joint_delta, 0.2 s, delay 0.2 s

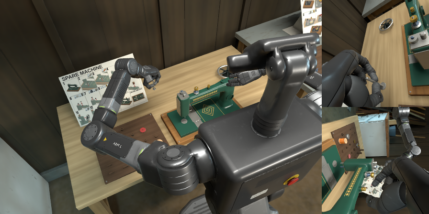R joints 7 62 -7 121 -74 53 85, 400 -213 281, 66 32 -68, -27 95 18, 10, tips 15 29 124, 15 64 125, 6 43 75, -10 40 66, -22 39 59. L joints 66 35 -58 84 84 -66 -24, 551 111 272, 5 -6 -100, -46 89 -8, 0, tips 18 -36 106, 19 -52 108, 7 -45 62, -10 -42 56, -22 -42 51. Torso joints 377. Base. Camera -245 318 1036, 64 -18 -75, -36 -93 -8

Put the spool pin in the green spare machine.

R499499500499500500498501t500500500i499501501m500500500r500500499l500500500 L537426473490488492529500t501496498i501504497m500500500r500500500l500500500 T501 B500500500
